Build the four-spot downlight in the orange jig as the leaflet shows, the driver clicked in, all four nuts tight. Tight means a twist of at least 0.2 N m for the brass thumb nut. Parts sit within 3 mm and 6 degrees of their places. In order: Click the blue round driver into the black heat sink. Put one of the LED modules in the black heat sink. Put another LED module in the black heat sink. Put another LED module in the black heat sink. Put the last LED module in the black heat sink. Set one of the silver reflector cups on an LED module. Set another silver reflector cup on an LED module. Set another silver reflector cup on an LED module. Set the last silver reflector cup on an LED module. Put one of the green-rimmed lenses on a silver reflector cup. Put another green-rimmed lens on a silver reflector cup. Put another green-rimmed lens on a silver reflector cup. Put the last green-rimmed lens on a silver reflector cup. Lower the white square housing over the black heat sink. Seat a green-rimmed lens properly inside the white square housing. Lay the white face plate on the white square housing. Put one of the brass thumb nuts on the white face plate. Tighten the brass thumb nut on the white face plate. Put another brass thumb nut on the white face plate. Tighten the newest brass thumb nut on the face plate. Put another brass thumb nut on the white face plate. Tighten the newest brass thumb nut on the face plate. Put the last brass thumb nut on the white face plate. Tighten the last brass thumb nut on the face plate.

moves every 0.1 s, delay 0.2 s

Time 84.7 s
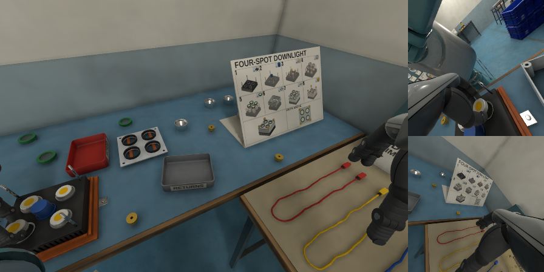C541 R553549280500600500546500589096t515488623i521606624m504606625e610522243 L404592283500600500439500579027t515475624i521433625m504433625e372530240

L499505501
L500505500
L500505500
L499504500
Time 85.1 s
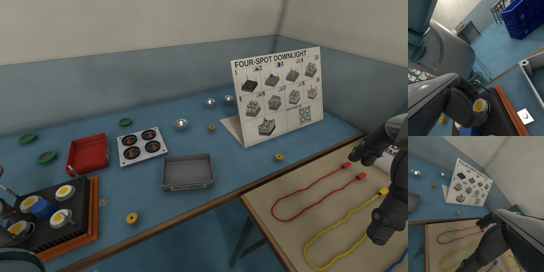C541 R553549280500600500546500589096t515488623i521606624m504606625e610522243 L403595283500600500439500579027t515475624i521433625m504433625e372531240

L499503500
hold
hold
L500502500t501492498i499505499m501503499
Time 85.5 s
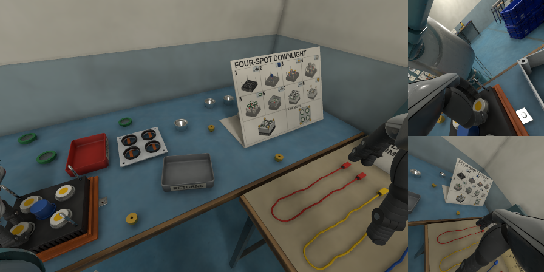C541 R553549280500600500546500589096t515488623i521606624m504606625e610522243 L403596283500600500439500579027t515475624i521433625m504433625e372531241

L500503500t500497500i500502500m500501500
Lt500501500i500499500m500499500
L500502500t500501500i500498500m500498500
Lt500501500i500497500m500497500
L500500500t500502500i500497500m500496501
L500499500t500505500i500495500m500491501
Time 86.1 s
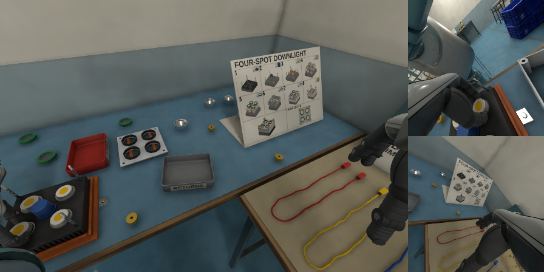C541 R553549280500600500546500589096t515488623i521606624m504606625e610522243 L403596283500600500439500579030t515477624i521431625m504433625e372531241

L500496500t500507500i500493500m500489501
L500484499t501504500m500490500
L500470499m500497500
L501459500m500501500
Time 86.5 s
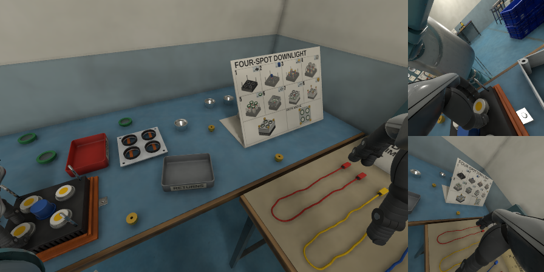C541 R553549280500600500546500589096t515488623i521606624m504606625e610522243 L403596283500600500439500579041t514481624i521426625m504425626e372531240

L502454501
L500457501
L499465501
L499480501
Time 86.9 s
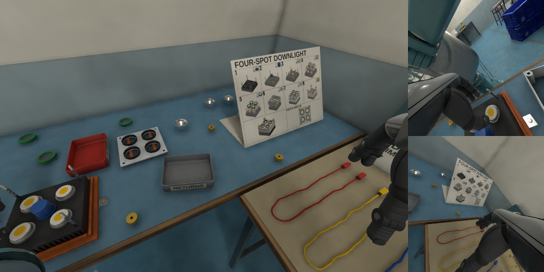C541 R553549280500600500546500589096t515488623i521606624m504606625e610522243 L403580283500600500439500579045t515483624i521423625m504422625e373527238

hold
hold
L500500500
hold
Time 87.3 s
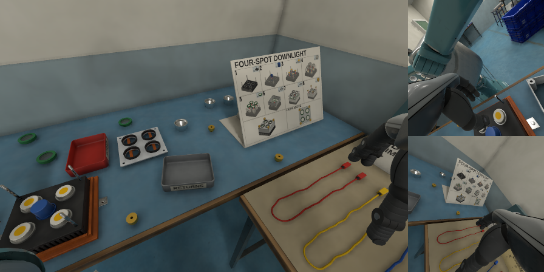C541 R553549280500600500546500589096t515488623i521606624m504606625e610522243 L403570283500600500439500579045t515483624i521423625m504423625e374525238

hold
B504502497
B515506488
B530511477
B540514470
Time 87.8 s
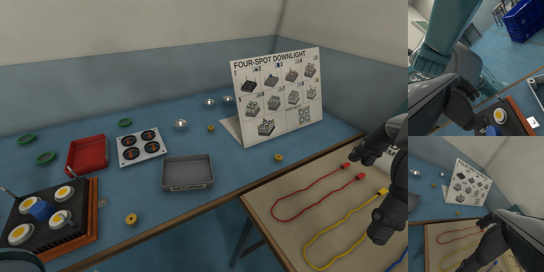C540 R553548280500600500546500589096t515488623i521606624m504606625e610522244 L403570283500600500439500579045t515483624i521423625m504423626e374525238

B541514470
B533512476
B518507486
hold
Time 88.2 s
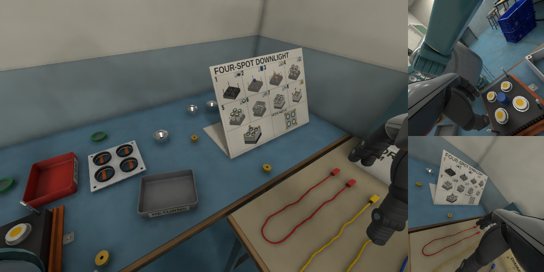C541 R553549279500600500546500589096t515488623i521606624m504606625e609522242 L403570283500600500439500579045t515483624i521423625m504423626e373525235

hold
hold
hold
hold
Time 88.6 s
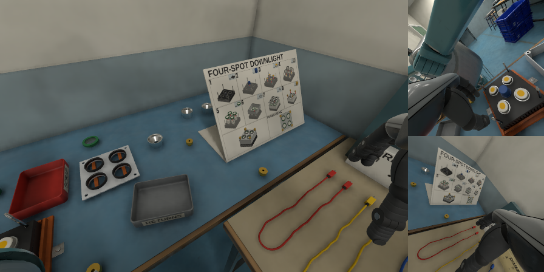C540 R553548280500600500546500589096t515488623i521606624m504606625e610522244 L403570283500600500439500579045t515483624i521423625m504423625e374525239

hold
L508496512500495500500t500503500i500497500m500497500
L516493525500490500500t500509500i500491500m500492500
L522496536500486500500t500514500i500486500m500486500
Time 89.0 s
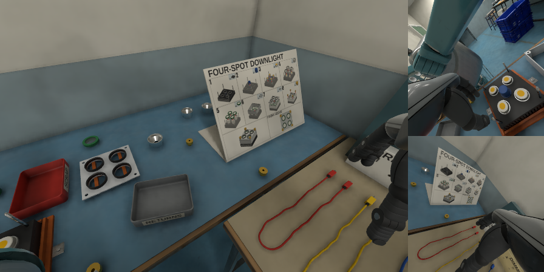C541 R553549280500600500546500589096t515488623i521606624m504606625e610522243 L404570285500600500437500578046t515483624i521423625m504422626e374525240

L525500541500483500500
L527503543500481500500t500507500
L528505544501480499500
L528507544501480499500
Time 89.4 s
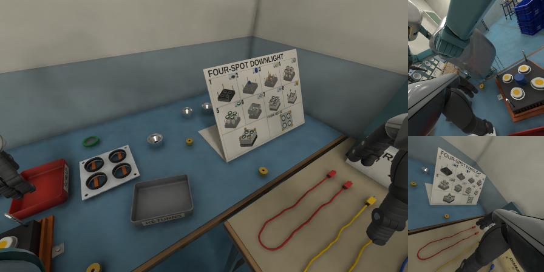C541 R553549280500600500546500589096t515488623i521606624m504606625e610522243 L414569301499600499421500561072t515497624i521409625m504409626e373524255

L528507543501481500500
L528508542501481500500
L527508542501481500500
L526509542501480500500
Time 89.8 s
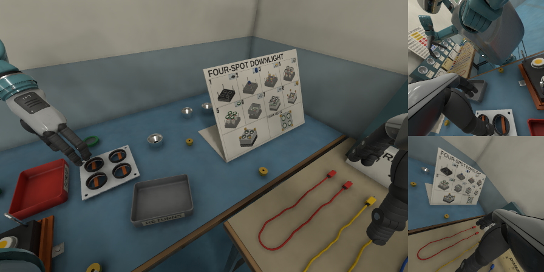C541 R553549280500600500546500589096t515488623i521606624m504606625e610522243 L425572317500600499408500540074t515498624i521409625m504408625e373526266

L526510542501480500500
L527510543501480499500
L528509544501481499500
L527509543501481500500
